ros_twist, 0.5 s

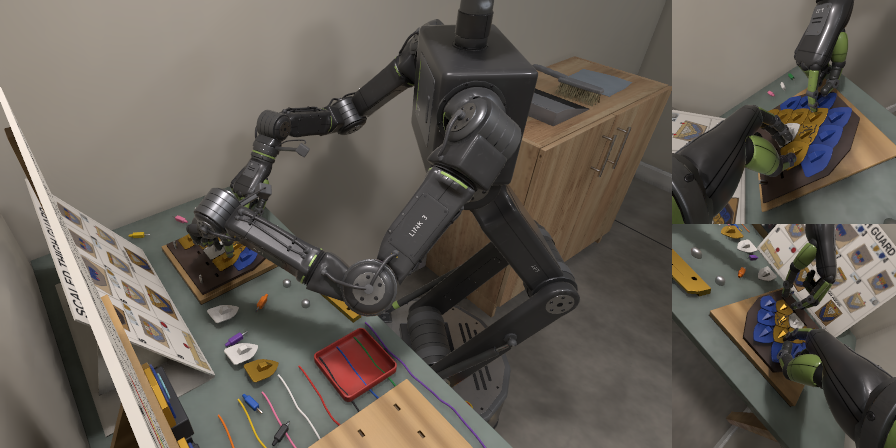R 483 0 36, 2 3 -100, 58 81 4, 0, tips 33 78 94, 29 110 121, 5 40 64, -10 37 59, -22 38 55. L 533 150 64, -7 -11 -99, -60 80 -5, 18, tips 15 -30 125, 24 -64 126, 7 -63 126, -10 -41 66, -22 -39 60. Base. Camera 293 935 753, 0 -78 -63, -100 2 -2

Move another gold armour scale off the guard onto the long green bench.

right_twist: {linear: {x: -0.001, y: 0.000, z: 0.000}, angular: {x: 0.00, y: 0.00, z: 0.00}}
right_gripper: {position: 0.000}
right_thumb: {thumb_x: 0.000, thumb_y: 0.000, thumb_z: 0.000}
right_index: {index_x: 0.000, index_y: -0.001, index_z: 0.003}
right_middle: {middle_x: 0.000, middle_y: 0.000, middle_z: 0.000}
right_ring: {ring_x: 0.000, ring_y: 0.000, ring_z: 0.000}
right_little: {little_x: 0.000, little_y: 0.000, little_z: 0.000}
left_twist: {linear: {x: 0.002, y: -0.001, z: -0.039}, angular: {x: 0.00, y: -0.02, z: -0.02}}
left_gripper: {position: 0.018}
left_thumb: {thumb_x: 0.000, thumb_y: 0.000, thumb_z: 0.000}
left_index: {index_x: 0.000, index_y: 0.000, index_z: 0.000}
left_middle: {middle_x: 0.000, middle_y: 0.000, middle_z: 0.000}
left_ring: {ring_x: 0.000, ring_y: 0.000, ring_z: 0.000}
left_little: {little_x: 0.000, little_y: 0.000, little_z: 0.000}
cmd_vel: {linear: {x: 0.000, y: 0.000}, angular: {z: 0.000}}
